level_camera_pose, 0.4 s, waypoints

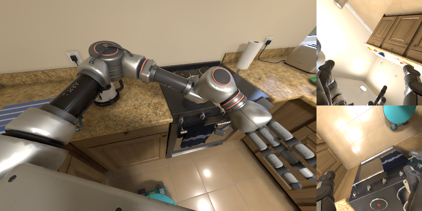R 488 195 124, 0 100 0, -98 0 21, 126, tips 0 -76 145, 23 103 129, 0 74 147, -23 103 129. L 311 264 104, 66 39 -64, 47 45 76, 126, tips 0 76 145, 23 -103 129, 0 -74 147, -23 -103 129. Base. Head 12 46. Camera 1428, 0 72 69, 100 0 0
R622549281500600500402500521126t500500500i500500500m500500500r500500500 L578566276566539436547545576126t500500500i500500500m500500500r500500500 B500500500 E500500

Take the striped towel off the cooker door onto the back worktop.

L570576279537578449536539585126i500501501r500501501
